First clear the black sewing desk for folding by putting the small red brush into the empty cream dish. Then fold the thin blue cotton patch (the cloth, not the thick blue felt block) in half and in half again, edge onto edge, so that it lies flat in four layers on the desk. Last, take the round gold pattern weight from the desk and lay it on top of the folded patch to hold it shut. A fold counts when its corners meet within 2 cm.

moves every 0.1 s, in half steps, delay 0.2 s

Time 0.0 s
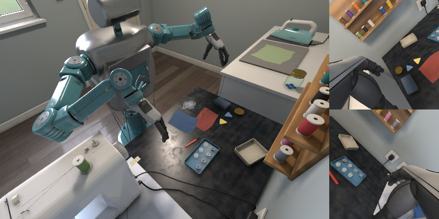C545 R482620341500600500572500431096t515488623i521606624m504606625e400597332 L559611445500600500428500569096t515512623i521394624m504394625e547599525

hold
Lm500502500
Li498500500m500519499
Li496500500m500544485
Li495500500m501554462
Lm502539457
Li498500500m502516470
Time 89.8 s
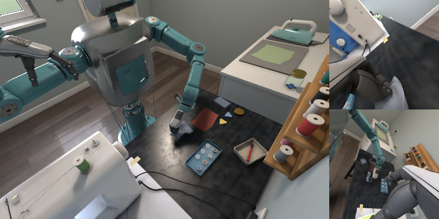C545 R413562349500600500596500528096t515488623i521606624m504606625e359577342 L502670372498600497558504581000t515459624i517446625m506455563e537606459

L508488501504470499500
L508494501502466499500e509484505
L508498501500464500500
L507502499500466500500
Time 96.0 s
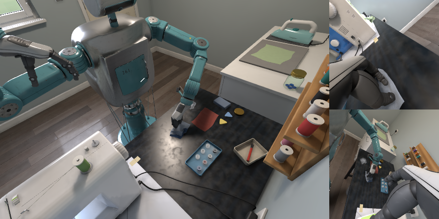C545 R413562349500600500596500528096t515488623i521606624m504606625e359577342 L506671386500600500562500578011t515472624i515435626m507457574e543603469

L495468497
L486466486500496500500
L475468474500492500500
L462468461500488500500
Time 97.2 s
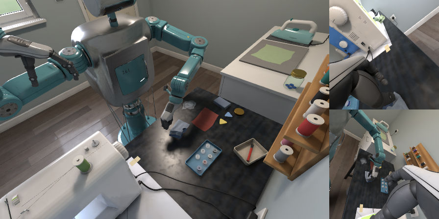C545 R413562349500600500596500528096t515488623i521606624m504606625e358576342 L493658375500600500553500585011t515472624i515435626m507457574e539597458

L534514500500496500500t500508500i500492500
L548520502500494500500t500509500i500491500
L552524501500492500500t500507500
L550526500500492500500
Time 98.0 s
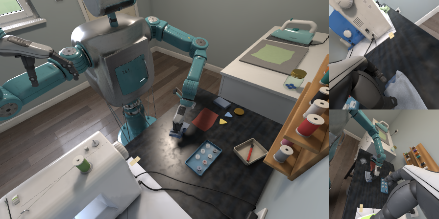C545 R413562349500600500596500528096t515488623i521606624m504606625e358576342 L507665375500600500547500588025t515481624i515425626m507457574e540600462

L499520498
L497516497
L499510496
L497506497
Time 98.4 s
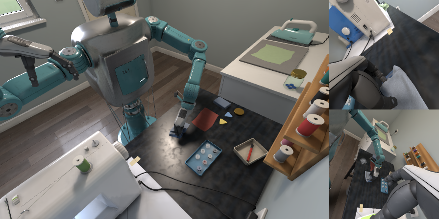C545 R413562349500600500596500528096t515488623i521606624m504606625e358576342 L508671375500600500547500588025t515481624i515425626m507457574e539603462

L499502498
Li500499500
hold
Lt500502500i500497500
L499502498t500508500i500491500
L497504497t500510500i500489500
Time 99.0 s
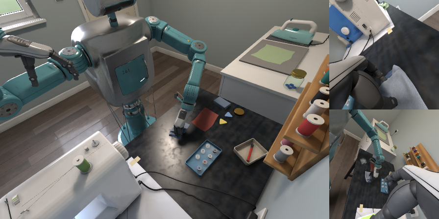C545 R413562349500600500596500528096t515488623i521606624m504606625e358576342 L508672375500600500547500588025t515482624i515426626m507457574e538604461

L498504494t500510499i500490499
L498502494i500493499
L498502494t501504500
L496502495i500497500
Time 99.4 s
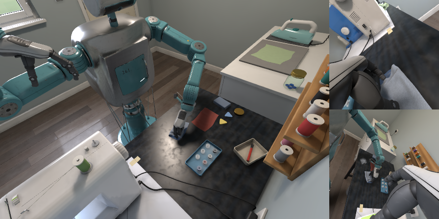C545 R413562349500600500596500528096t515488623i521606624m504606625e358576342 L507672374500600500547500588036t515489624i515418625m507457574e538604461

L497502497i500499500
Lt500493501i500507501m500500499
Lt501481499i501519499m500500497
Lt502470496i502529496
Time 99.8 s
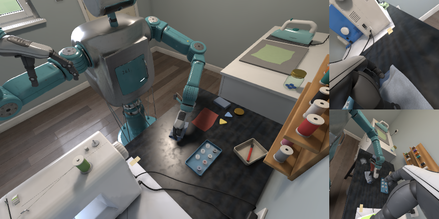C545 R413562349500600500596500528096t515488623i521606624m504606625e358576342 L507672373500600500547500588045t515495624i515412625m507457574e537605460

Lt502469494i503529494m500500497
L500502500t502481495i502516496m500500497
Lt500492499i500506500m500500497
Lt499500502i499499502m500500497
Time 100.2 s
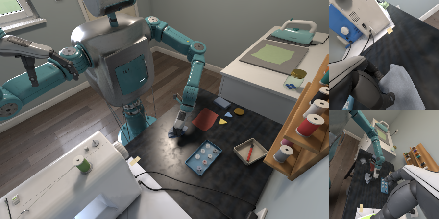C545 R413562349500600500596500528096t515488623i521606624m504606625e358576342 L507672373500600500547500588003t516467621i517441622m507457571e537605460

Lt499503502i499497502m500500497
Lt499504502i499497502m500500497
Lm500500497
Lt500503501i499498501m500499498
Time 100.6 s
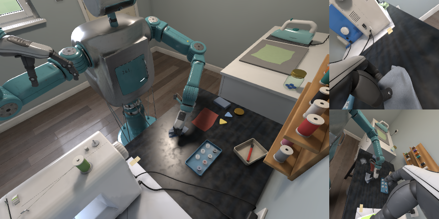C545 R413562349500600500596500528096t515488623i521606624m504606625e358576342 L507672373500600500547500588000t516461621i517445622m507457568e537605460

Lt500501501m500499500
Lt498514502i503493502
Lt497524501i503490501
Li504490501
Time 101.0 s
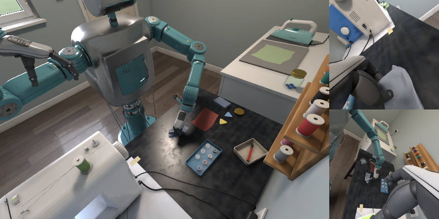C545 R413562349500600500596500528096t515488623i521606624m504606625e358576342 L507672373500600500547500588001t515465623i516442624m507456565e537605460

Li503490501
Li502488501
Li501488500
Li500491500
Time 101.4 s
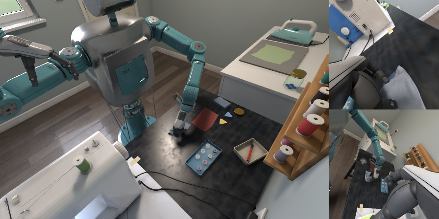C545 R413562349500600500596500528096t515488623i521606624m504606625e358576342 L507672373500600500547500588026t512486624i520433625m507456565e537605460

hold
hold
hold
L500496500
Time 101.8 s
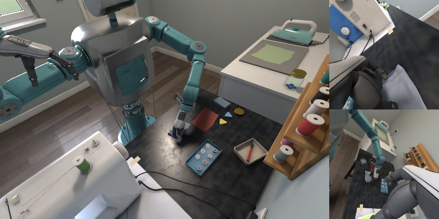C545 R413562349500600500596500528096t515488623i521606624m504606625e358576342 L507672373500600500547500588035t512489624i521422625m507456565e537605460

L500488500
L500482500
L500482500e507484499
hold
L500496500
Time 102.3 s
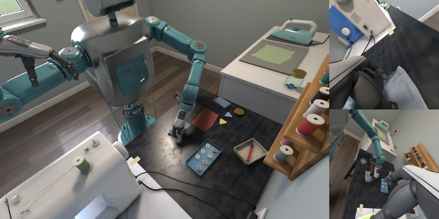C545 R413562349500600500596500528096t515488623i521606624m504606625e358576342 L507670373500600500547500588036t512489624i521420625m507456565e538604460

hold
hold
L496500498500504500500t503496501i494501500m499501509
L493500498500506500500t503490501i494507500
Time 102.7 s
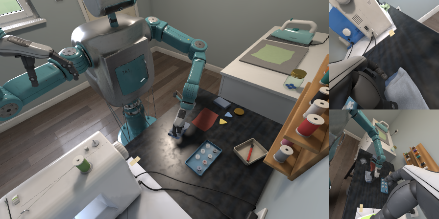C545 R413562349500600500596500528096t515488623i521606624m504606625e359577342 L507668373500600500547500588036t512489624i521420625m507456565e539602460

L490500498500508500500t502487500i496511500
L489498499500508500500t501489500i499511500
L490498498500508500500i500504500
L490498498500508500500t500497499i500504499m500500499
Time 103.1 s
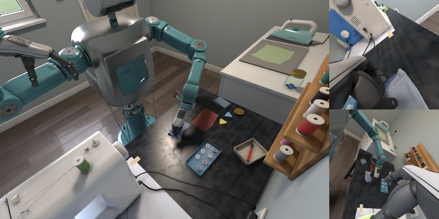C545 R413562349500600500596500528096t515488623i521606624m504606625e359577342 L506668373500600500550500586024t515481625i515426625m506457574e538602459

L492500499500508500500t500501500i500502500m500499500
L492500499500508500500t500497500i500504500
Lm500500501
Lt500499500i500501500
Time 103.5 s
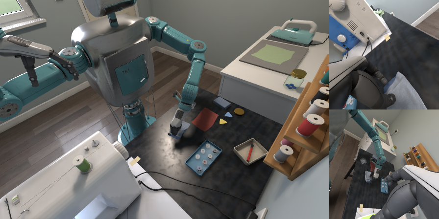C545 R413562349500600500596500528096t515488623i521606624m504606625e359577342 L504668372500600500555500583015t515474624i515432625m506457573e537603458

Lt500496499i500505499m500500499
Lt500499500i500501500m500500501
Lt500498500i500502500m501500500
L500508500502500499500t500495499i500504499m500500497
